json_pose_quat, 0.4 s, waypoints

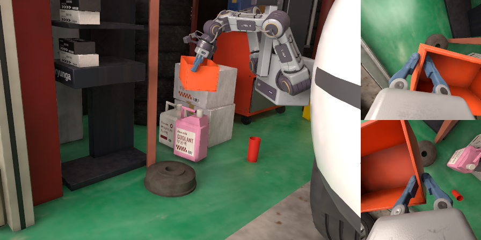R 381 -130 702, 37 0 -93, 0 -100 1, 4. L 454 125 702, 37 0 -93, 0 -100 0, 4. Base. Camera 670 1451 923, -12 -94 -32, -99 11 6
{"right": {"position": [0.381, -0.130, 0.702], "rotation": [0.003, 0.982, 0.001, 0.190], "gripper": 0.004}, "left": {"position": [0.454, 0.125, 0.702], "rotation": [0.001, 0.982, -0.001, 0.190], "gripper": 0.004}, "base": [0.000, 0.000, 0.000]}

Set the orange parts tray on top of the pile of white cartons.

{"right": {"position": [0.383, -0.129, 0.703], "rotation": [0.002, 0.982, 0.002, 0.190], "gripper": 0.000}, "left": {"position": [0.457, 0.126, 0.703], "rotation": [0.001, 0.982, -0.001, 0.191], "gripper": 0.000}, "base": [-0.055, -0.023, -0.004]}
